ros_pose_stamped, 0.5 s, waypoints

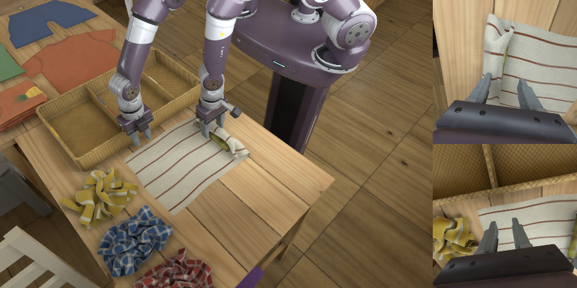R 543 -146 77, 0 0 -100, -100 0 0, 32. L 349 -12 83, 0 0 -100, 100 -1 0, 57. Base. Camera 778 462 831, -42 -44 -79, -72 69 -1
right_pose: {position: {x: 0.5430, y: -0.1456, z: 0.0770}, orientation: {x: -0.708, y: 0.706, z: 0.001, w: 0.000}}
right_gripper: {position: 0.0320}
left_pose: {position: {x: 0.3486, y: -0.0119, z: 0.0829}, orientation: {x: -0.711, y: -0.703, z: 0.002, w: 0.001}}
left_gripper: {position: 0.0569}
base: {forward: 0.0000, left: 0.0000, turn_left: 0.000}

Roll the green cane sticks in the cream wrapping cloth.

right_pose: {position: {x: 0.5515, y: -0.1413, z: 0.0690}, orientation: {x: -0.707, y: 0.708, z: -0.002, w: 0.000}}
right_gripper: {position: 0.0337}
left_pose: {position: {x: 0.4498, y: 0.0313, z: 0.0757}, orientation: {x: -0.708, y: -0.706, z: -0.002, w: 0.002}}
left_gripper: {position: 0.0397}
